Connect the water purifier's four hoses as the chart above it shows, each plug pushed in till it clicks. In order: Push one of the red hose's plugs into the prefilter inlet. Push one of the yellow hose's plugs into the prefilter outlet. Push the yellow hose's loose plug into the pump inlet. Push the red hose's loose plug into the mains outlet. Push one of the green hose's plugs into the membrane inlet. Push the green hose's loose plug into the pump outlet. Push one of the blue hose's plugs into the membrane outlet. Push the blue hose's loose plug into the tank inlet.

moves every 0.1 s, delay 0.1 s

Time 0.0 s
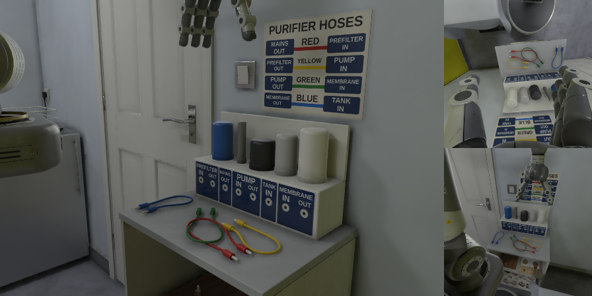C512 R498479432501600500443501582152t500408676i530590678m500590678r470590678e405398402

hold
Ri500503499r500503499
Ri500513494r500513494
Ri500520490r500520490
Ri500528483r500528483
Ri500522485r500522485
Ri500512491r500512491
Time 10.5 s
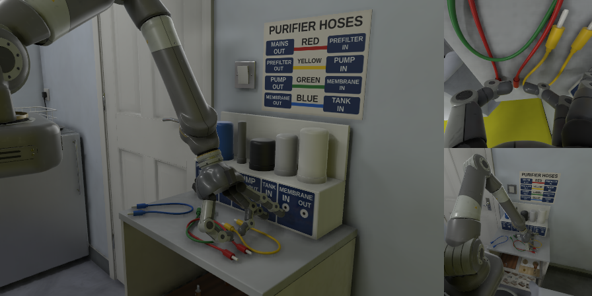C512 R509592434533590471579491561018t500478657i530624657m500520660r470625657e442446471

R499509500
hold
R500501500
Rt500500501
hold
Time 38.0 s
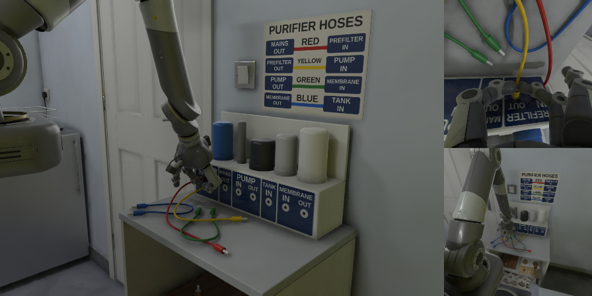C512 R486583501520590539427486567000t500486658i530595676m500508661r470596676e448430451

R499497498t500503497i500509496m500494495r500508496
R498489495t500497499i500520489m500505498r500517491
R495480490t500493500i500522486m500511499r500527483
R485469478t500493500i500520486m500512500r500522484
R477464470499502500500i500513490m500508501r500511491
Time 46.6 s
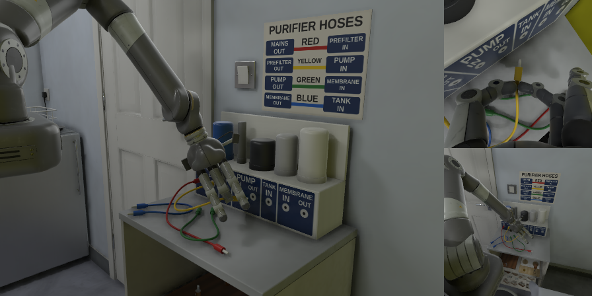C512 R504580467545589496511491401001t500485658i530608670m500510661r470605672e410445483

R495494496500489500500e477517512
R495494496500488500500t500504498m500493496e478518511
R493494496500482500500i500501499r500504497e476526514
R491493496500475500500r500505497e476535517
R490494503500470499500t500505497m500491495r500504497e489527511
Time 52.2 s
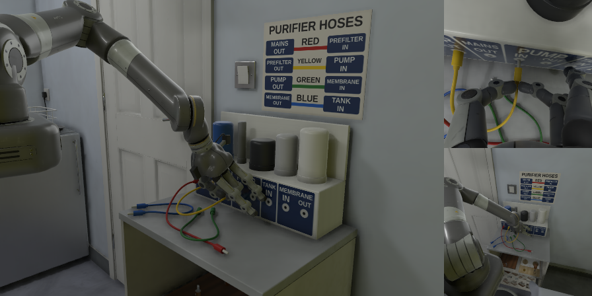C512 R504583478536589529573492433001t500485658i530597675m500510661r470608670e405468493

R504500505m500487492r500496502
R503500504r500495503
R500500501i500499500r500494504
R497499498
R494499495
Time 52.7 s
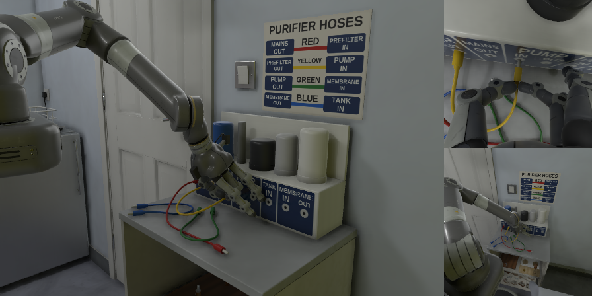C512 R504583477536589529573492432001t500485659i530594676m500510661r470602674e405468493

R493500493t500506496m500490494r500500499
R497500496t500504498m500493496r500502498
Ri500503499
Ri500504499r500498500
Ri500504498
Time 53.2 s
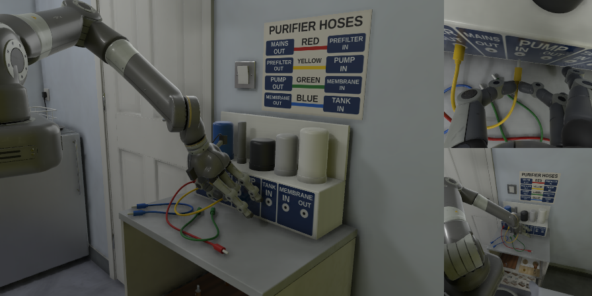C512 R502583476536589529573492432001t500485659i530598675m500510661r470601673e404468493

hold
hold
R501497502498500502500
R503494504496501503500
R504495504497501502500t500505497i500501500r500501500
R504499503
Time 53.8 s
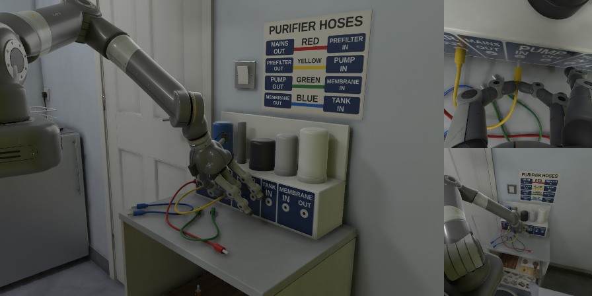C512 R503582477534591526573492432001t500485659i530599674m500510661r470599674e404465492

R503500503
R503500502
R503500502
R503500502
R502500502
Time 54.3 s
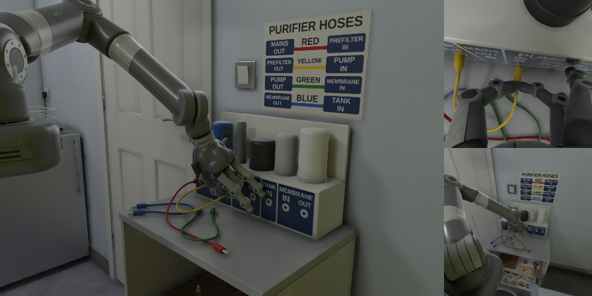C512 R505582478534591525573492432001t500485659i530600674m500510661r470600674e405465492

R502500502
Rm500492496
Ri500498501m500491495r500498501
Rt500506496i500497501m500490494r500496502
Rt500507496i500496502m500489493
R502500502t500508496m500488493r500497501
R503501503502501498500i500497501m500487492r500498501
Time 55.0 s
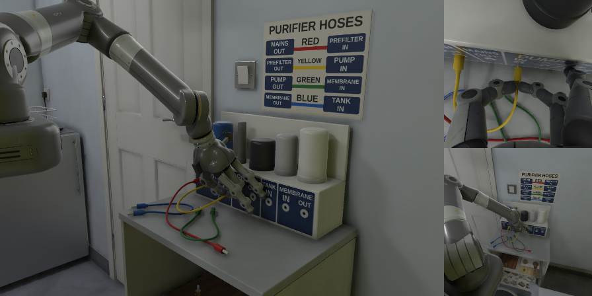C512 R505582479534591525573492432001t500485659i530597675m500510661r470597675e405465492

R504502505504502496500
R506501507503502497500i500498501
R508500508501502499500
R509499510501503500500
R510499511501503500500
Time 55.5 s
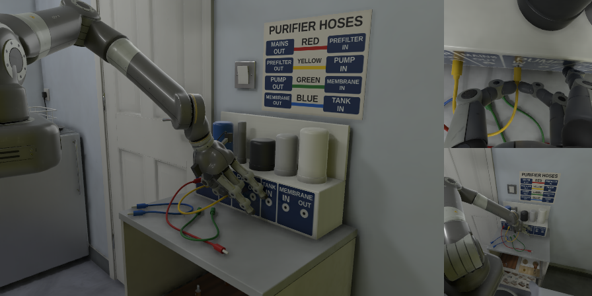C512 R506582480539588526568491428001t500485659i530596676m500510661r470595676e403467493

R509500509500501500500
hold
R506499504
R503500501
R501500499
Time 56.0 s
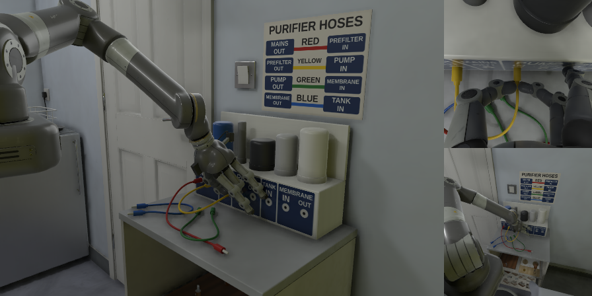C512 R507582481540588525566491425001t500485659i530596676m500510661r470595676e402467493

R499500497
hold
hold
hold
Rt500507495i500502499m500490493r500502499
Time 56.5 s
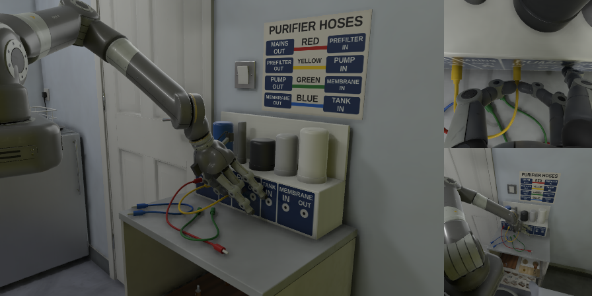C512 R506582480540588525566491426001t500485659i530595676m500509661r470595676e403467493

R499498499t500502497i500513493m500498496r500514493
R496491497t500495499i500526484m500507498r500521487
R492484492t500493500i500522486m500510500r500524484e493487496
R490481477499498503500t500493501i500516489m500511502e502480493
R489484461496495506500t500496500i500509493r500511492
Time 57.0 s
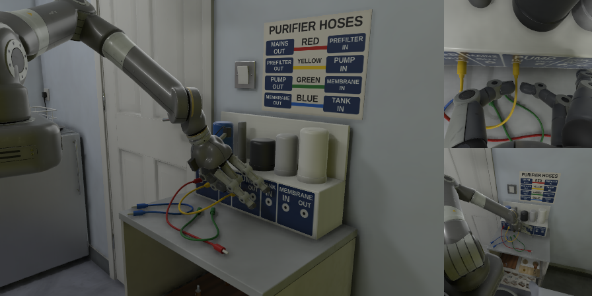C512 R503576475538589525568492427013t500480658i530619662m500517660r470620661e401461491

R490493447494493509500
R490503441493491510500
R493510446493492509500
R495514456494494508500
R496514472
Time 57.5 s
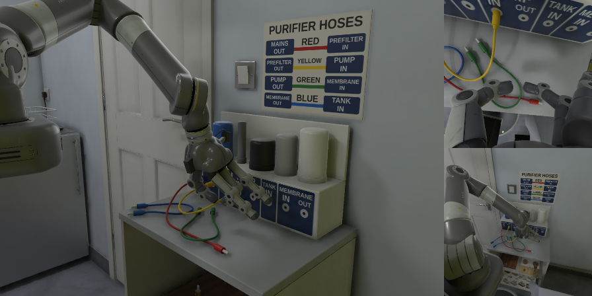C512 R498579446520596518578495438017t500479658i530623658m500520660r470624658e421455486

R498512486498499502500
R499507493
hold
hold
hold
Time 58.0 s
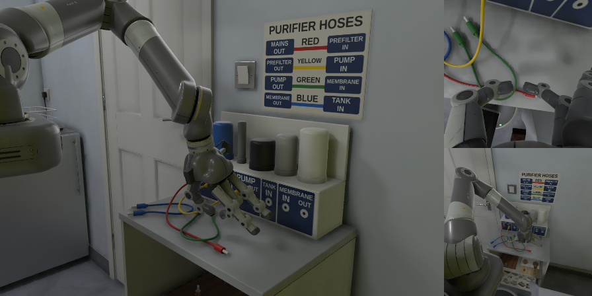C512 R498582443519597517579495438017t500479658i530623658m500520660r470624658e425458485

hold
R499510500
R498519499
R498522499
R498522500
R499519501
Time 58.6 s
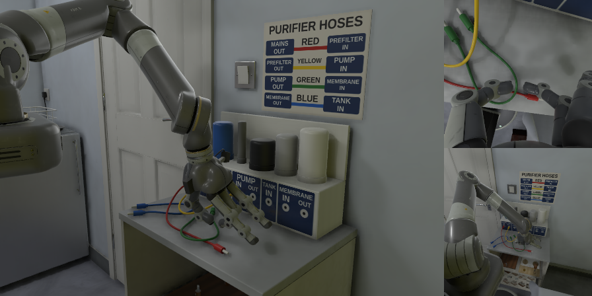C512 R497590443519597517579495438017t500479658i530623658m500520660r470624658e428465487

R500516502e503517504
R500512501e502513503
R499506500e501507501
R500502500e501503500
Re500502500
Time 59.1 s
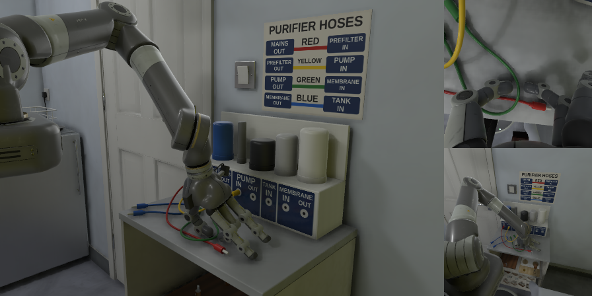C512 R497596444519597517579495438017t500479657i530623658m500520660r470624658e429470489

Rt500499501
hold
Rt500504501m500495500
hold
Rm500495500
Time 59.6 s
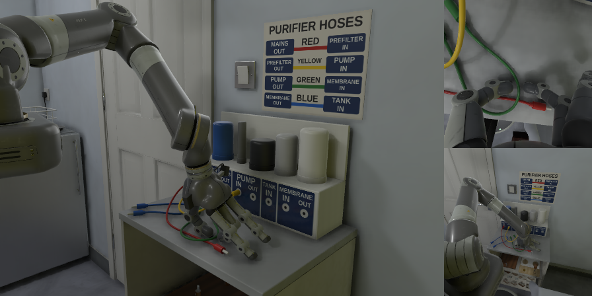C512 R497596444519597517579495438012t500481658i530623658m500517660r470624658e429470489

Rt500504500m500494499
Rm500495499
Rt500503500m500495500
Rt500503500m500495500
Rt500504500m500495500
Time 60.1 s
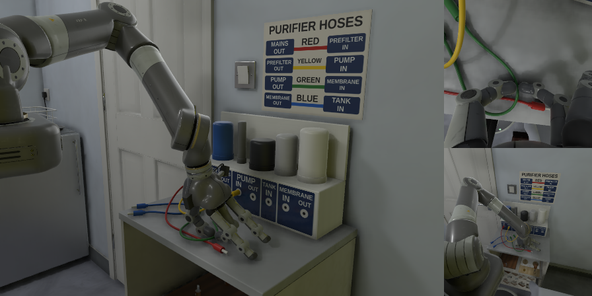C512 R497596444519597517579495438001t500485658i530623658m500510660r470624658e429470489

Rm500495500
Rt500504500m500494499
Rt500502499i500501499m500495497r500500499
Rt500505497i500497502m500491494r500497503
Rt500507495i500493506m500487492r500493506
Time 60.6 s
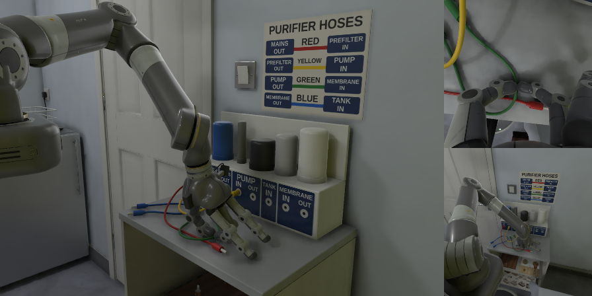C512 R497596444519597517579495438000t500486658i530622660m500509661r470621660e429470489

R500500500t500507496i500491507m500488493r500492506
R501499501i500493505r500491507
R505500502501498500500i500494504r500491507
R511502503501495500500i500493505
R521503504500492501500i500492505r500492505
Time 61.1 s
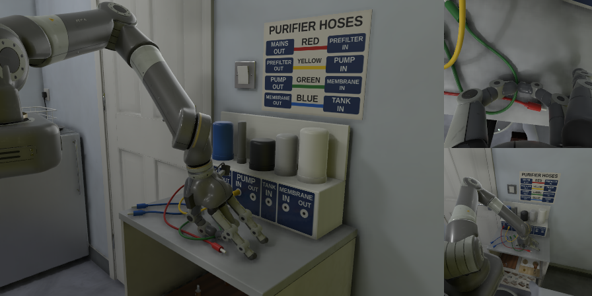C512 R499596444519597517580494441000t500487658i530610669m500508661r470615665e430471488

R529503504501489501500i500494503r500493505
R533503497502487501500i500499501
R534502488502486502500i500497501r500492505
R534502480502488502500r500493505e545506477
R533503474502489502500i500501499e544507475
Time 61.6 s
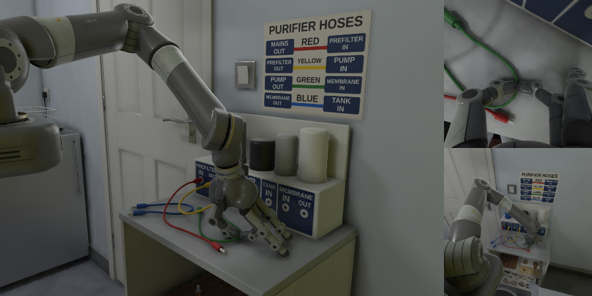C512 R516596440516597520591493459000t500487658i530600675m500508661r470611668e445473482

R530504471502490502500r500493504e544508472
R529503470502492502500r500496503
R528504470502493503500
R528503470502493503500r500496502
R524500474501494502500r500499500
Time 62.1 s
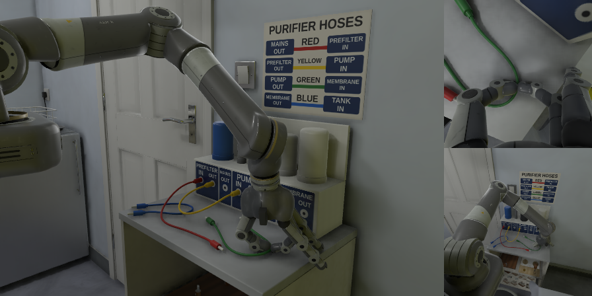C512 R532596425511597523596495474000t500487657i530602674m500508661r470607671e465476467

R519500479501496501500
R513500486500497500500
R508500492
hold
hold
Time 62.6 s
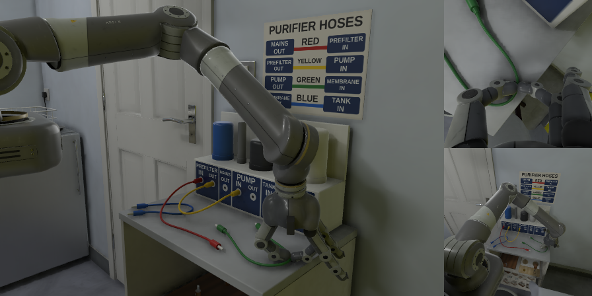C512 R538596418509597523598496479000t500487657i530602674m500508661r470602674e472477460

R500501500
Re499503502
hold
hold
hold
Re504487491
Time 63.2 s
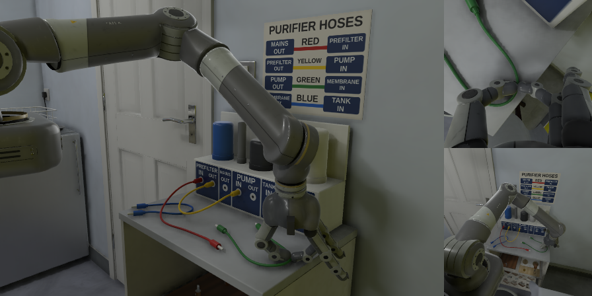C512 R538596418509597523598496479000t500487657i530602674m500508661r470602674e471478460

Re508474480
Re509471475
Re508473475
Re507476475
Re507478473
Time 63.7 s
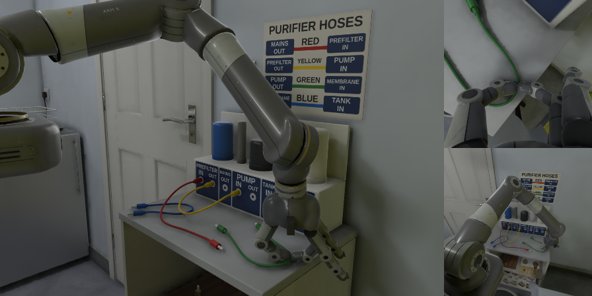C512 R538596418509597523598496479000t500487657i530602674m500508661r470602674e476463448

Re507479471
Re506481471
Re505483472
Re505486472
Re505487471
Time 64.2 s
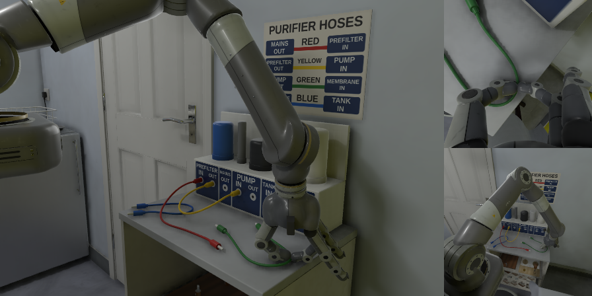C512 R538596418509597523598495479000t500487657i530603674m500508661r470602674e478453432

Re504489471
Re504491472
Re503494478
hold
hold
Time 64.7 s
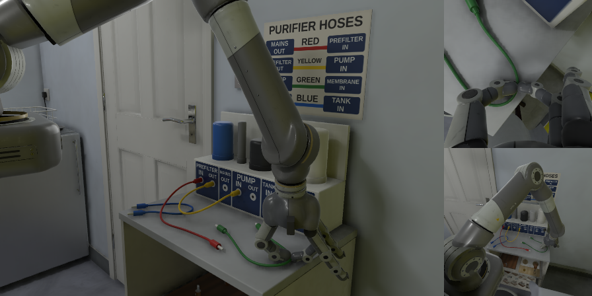C512 R538596418509597523598496479000t500487657i530603674m500508661r470602674e480448420

R499500500i500506496r500506497
R499498499t500502498m500494495
R499491498t500496500i500513491m500504498r500511492
R497482497500499500500t500492501i500520485m500511499r500515489
R488470496496494500500t500492501m500511500
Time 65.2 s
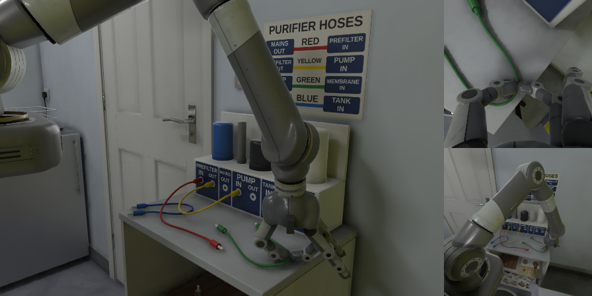C512 R538593418510597523598495479001t500485657i530608671m500510660r470609669e478445420

R479462497490489501500r500512490
R467464508484483501500i500508493r500508493e462466532
R459474520480479500500i500505496m500501500e457469537
R461485522479479498500i500504496e459478538
R465493521481481497500i500502498e463487539
